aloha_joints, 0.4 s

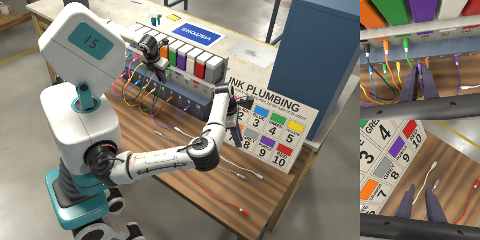R joints 113 34 -105 83 -93 91 -91, 588 -263 143, 27 -25 -93, -69 -73 0, 26. L joints 130 42 -112 109 -83 85 -95, 491 220 177, 34 15 -93, 39 -92 -1, 13. Torso joints 328. Base. Camera -88 -870 1071, 39 62 -69, 86 -51 3
[2.263, 0.735, -1.948, 1.907, -1.446, 1.492, -1.651, 0.10, 1.977, 0.602, -1.838, 1.449, -1.617, 1.580, -1.583, 0.20, 0.328, 0.000, 0.000, 0.000]

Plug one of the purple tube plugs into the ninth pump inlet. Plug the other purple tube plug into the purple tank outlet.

[2.202, 0.684, -1.951, 1.794, -1.477, 1.453, -1.723, 0.00, 1.921, 0.603, -1.903, 1.246, -1.644, 1.558, -1.529, 0.22, 0.327, 0.000, 0.000, 0.000]
